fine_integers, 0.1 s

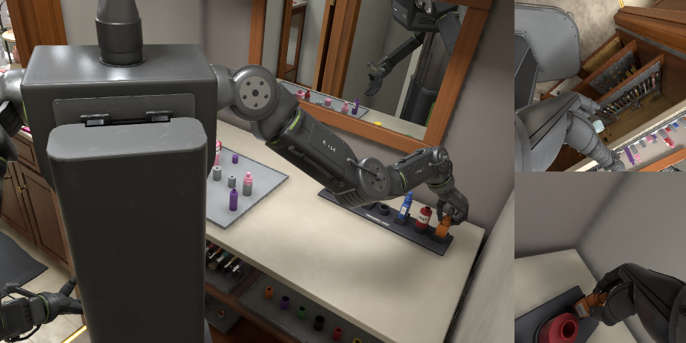R 75 -807 904, 1 0 -100, -52 -85 -1, 16, tips 12 24 104, 20 53 105, 5 53 105, -8 34 50, -17 34 45. L 146 114 815, 64 -73 22, -5 25 97, 81, tips 13 10 103, 18 -89 104, 3 -90 105, -11 -90 102, -24 -88 86. Base. Camera -620 -2 1621, 78 -28 -56, -28 -96 8
7476,-80669,90429,-30193,8493,-66,1584,1227,2432,10399,1951,5269,10494,545,5284,10472,-817,3365,4984,-1740,3374,4470,14573,11396,81543,12437,5592,5028,8060,1266,1034,10330,1769,-8903,10426,334,-8952,10525,-1053,-9012,10209,-2364,-8787,8574,0,0,0

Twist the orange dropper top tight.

7619,-80672,90535,-27529,15078,48,86,1421,3806,10008,1842,4584,10296,527,4617,10187,-825,3365,4907,-1771,3425,4323,14572,11396,81540,12437,5587,5029,8060,1261,1033,10330,1774,-8903,10426,332,-8952,10525,-1055,-9012,10209,-2366,-8786,8575,-4,-1,-3
